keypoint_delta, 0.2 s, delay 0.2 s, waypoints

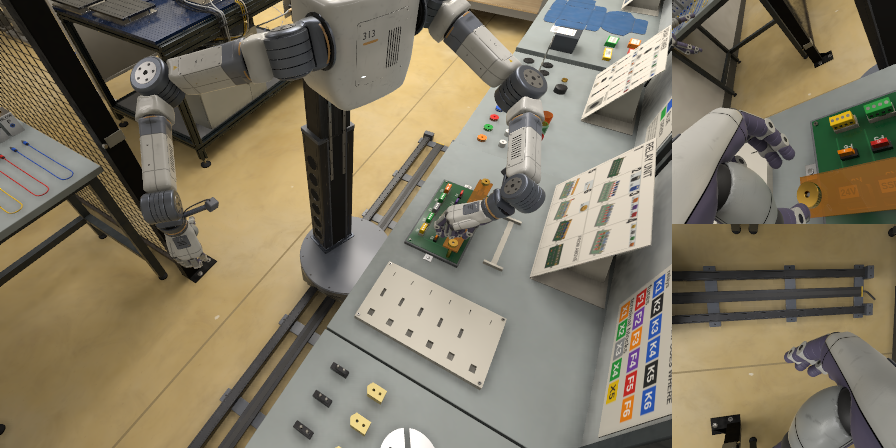R -401 809 605, -21 71 67, 21 71 -68, 96, tips 15 -12 123, 21 106 124, 4 106 125, -13 107 122, -28 104 102. L 308 790 605, 0 100 0, 97 0 -25, 42, tips 15 -18 124, 24 -75 125, 6 -75 125, -10 -40 66, -21 -39 59. Base. Camera 910, -1 78 63, 100 2 0

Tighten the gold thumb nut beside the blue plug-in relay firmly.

R500500500t500500500 L455426528495500502503500500t500500500i500499500m500500500r500500500l500501501
